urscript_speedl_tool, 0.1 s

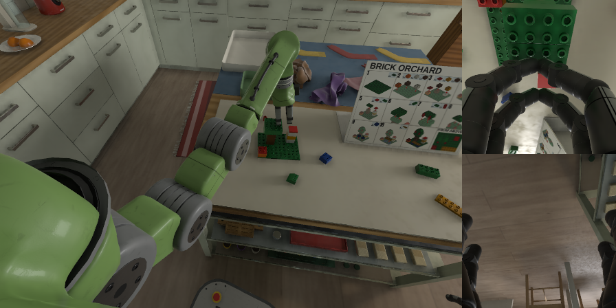R 592 686 -36, 20 98 -6, 28 0 96, 126, tips 18 -74 147, 18 74 147, -18 74 147, -18 -74 147. L 185 513 552, 21 98 -1, 8 0 100, 0, tips 18 4 146, 18 -7 146, -18 -5 147, -18 6 147. Base. Head 24 52. Camera 1509, 0 79 61, 100 0 0

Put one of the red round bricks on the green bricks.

speedl(in_tool([0.000, 0.000, 0.000, 0.00, 0.00, 0.00]), a=5) # right
rq_move(0) # right
set_thumb([0.000, 0.000, 0.000]) # right
set_index([0.000, 0.000, 0.000]) # right
set_middle([0.000, 0.000, 0.000]) # right
set_ring([0.000, 0.000, 0.000]) # right
speedl(in_tool([0.000, -0.003, -0.002, 0.00, 0.00, 0.00]), a=5) # left
rq_move(255) # left
set_thumb([0.000, -0.020, -0.010]) # left
set_index([0.000, 0.020, -0.010]) # left
set_middle([0.000, 0.010, -0.010]) # left
set_ring([0.000, -0.020, -0.010]) # left
set_base([0.000, 0.000, 0.00])
set_head([0.00, 0.00])
